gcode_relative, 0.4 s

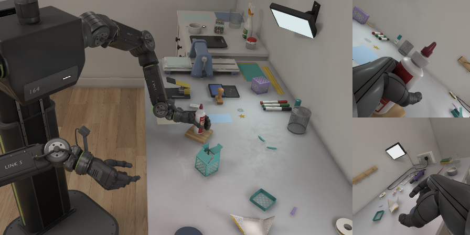R 520 -32 995, 32 87 -38, 94 -34 0, 25, tips 13 13 104, 13 65 105, 5 37 63, -8 34 56, -17 33 50. L 411 482 824, 96 -25 -11, -25 -97 -2, 19, tips 13 -21 104, 18 -53 106, 3 -52 106, -11 -53 103, -23 -59 92. Camera 1042 -528 1685, -50 65 -57, 76 64 6

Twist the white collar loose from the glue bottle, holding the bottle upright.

T1 G91 G1 X2.3 Y5.5 Z-6.5 A0.0 B0.0 C0.0 S27.9
T2 G91 G1 X0.0 Y0.0 Z0.0 A0.0 B0.0 C0.0 S13.4
T2 M100 (thumb) -1.0 1.8 0.0
T2 M100 (index) 0.0 1.4 0.3
T2 M100 (middle) 0.0 7.5 -0.8
T2 M100 (ring) 0.0 7.6 -0.9
T2 M100 (little) 0.5 7.7 0.0
